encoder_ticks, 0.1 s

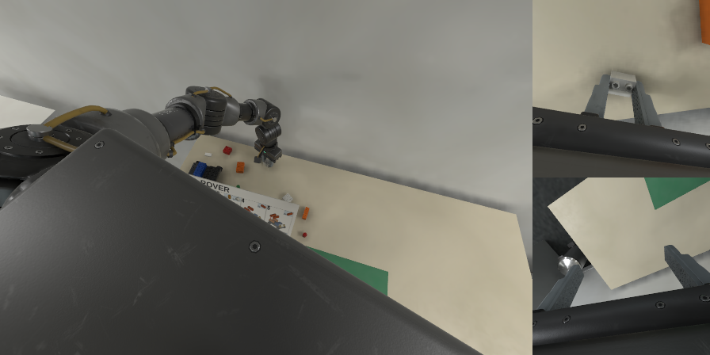R joints -4 135 2 124 -58 34 136, 357 -478 549, 0 0 -100, 0 100 0, 110. L joints 55 23 -90 47 -57 -14 101, 544 299 19, 1 0 -100, 16 99 1, 30. Torso joints 884. Base. Head 32 62. Camera 105 34 831, 40 25 -88, 53 -85 0
1999,3590,2066,3455,1391,2437,3599,110,2674,2312,1020,2584,1400,1894,3197,30,884,0,0,2048,2411,2752

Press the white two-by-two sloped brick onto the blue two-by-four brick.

2000,3590,2066,3456,1391,2437,3600,110,2684,2333,1025,2634,1381,1879,3206,16,884,0,0,2048,2411,2752
